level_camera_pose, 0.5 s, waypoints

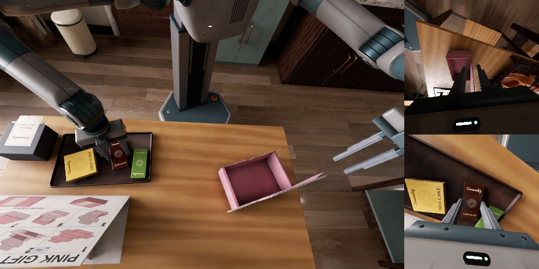R -241 661 227, 4 100 -9, 94 0 35, 54. L 448 449 148, -37 91 -21, 48 0 -88, 30. Base. Camera 1482, 10 90 44, 99 -11 0
R440665307504600491594500535054 L612612287463591479548500412030 B500500500

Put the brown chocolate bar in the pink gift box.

R446649306504599491594500534051
